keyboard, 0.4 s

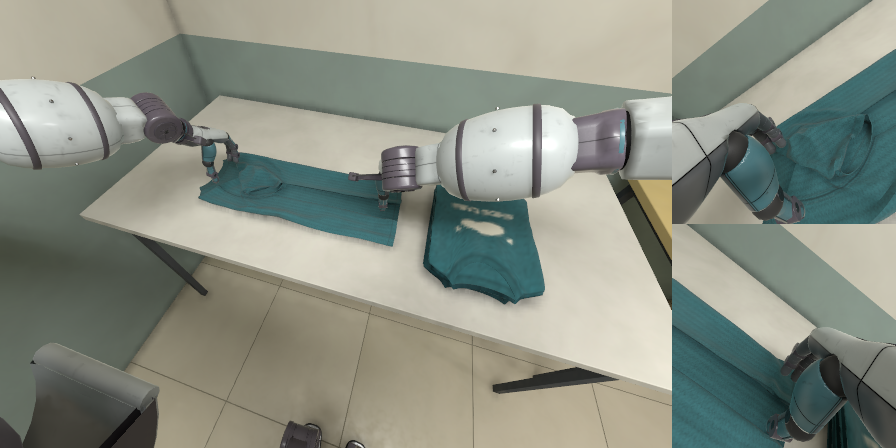R 145 556 528, 4 100 8, 20 -8 98, 65, tips 21 15 153, 30 101 155, 6 101 155. L -358 541 633, -1 100 -2, -29 -3 -96, 84, tips 21 -6 153, 30 -110 155, 6 -110 154. Base. Head 17 53. Camera 1439, 0 80 60, 100 0 0

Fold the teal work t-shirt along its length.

R> a24 f4 w6 k1 q15 z6 thumb 0 -4 0 index 0 3 0 middle 0 3 0 L> d4 f9 w24 i1 q9 z7 thumb 0 4 0 index 0 -3 0 middle 0 -3 0
